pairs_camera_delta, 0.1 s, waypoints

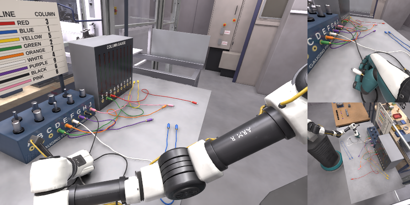R -280 231 612, -46 58 67, 60 -35 72, 10, tips 17 30 106, 18 65 107, 6 44 74, -10 40 66, -21 39 60. Base. Camera 515, 8 -87 -48

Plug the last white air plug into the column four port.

position x=+0 y=+3 z=+1 rotation rx=-0.1 ry=+0.1 rz=-0.2 grip=-3 thumb thumb_x=+0 thumb_y=+4 thumb_z=+1 index index_x=+0 index_y=-4 index_z=+1 middle middle_x=+1 middle_y=+0 middle_z=+0 ring ring_x=+0 ring_y=+0 ring_z=-1 little little_x=+0 little_y=+1 little_z=-1 | base forward=+0 left=+1 turn_left=+0.0
